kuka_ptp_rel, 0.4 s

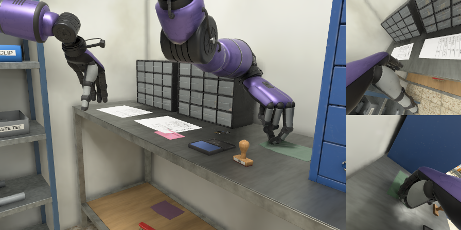R joints 35 11 22 53 -40 -103 110, 665 -780 905, -2 -3 -100, -73 -68 4, 0, tips 27 77 214, 41 94 217, 10 92 216, -18 75 98, -39 74 89. L joints 63 13 -92 87 25 -74 85, 764 -27 1005, 0 0 -100, -100 0 0, 168, tips 26 19 216, 37 -182 218, 7 -183 219, -22 -184 213, -49 -181 180. Torso joints 797. Camera -349 -502 1207, 97 11 -22, 11 -99 1

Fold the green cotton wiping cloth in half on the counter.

R: PTP_REL {A1 -0.56, A2 -0.10, A3 -0.19, A4 4.74, A5 -0.39, A6 -3.31, A7 -2.64}
R: SET_thumb({thumb_x -0.3, thumb_y 1.0, thumb_z 0.2})
